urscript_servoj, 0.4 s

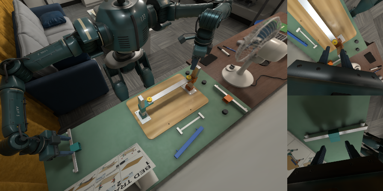R joints 81 88 -93 79 -66 81 81, 373 -530 74, 4 37 -93, -100 8 -1, 62. L joints 100 42 -80 108 -77 104 -72, 414 159 245, 0 0 -100, -64 77 0, 34. Torso joints 356. Base. Camera 692 -286 697, -48 27 -83, 54 84 -4
servoj([1.4197, 1.5428, -1.6204, 1.3794, -1.1514, 1.4103, 1.4130]) # right
rq_move(110) # right
servoj([1.7490, 0.7349, -1.3924, 1.8846, -1.3410, 1.8073, -1.2608]) # left
rq_move(177) # left
set_torso([0.356])
set_base([0.000, 0.000, 0.0000])

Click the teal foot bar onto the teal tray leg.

servoj([1.3321, 1.5087, -1.6674, 1.3828, -1.1260, 1.2737, 1.4090]) # right
set_base([0.000, 0.000, 0.0002])
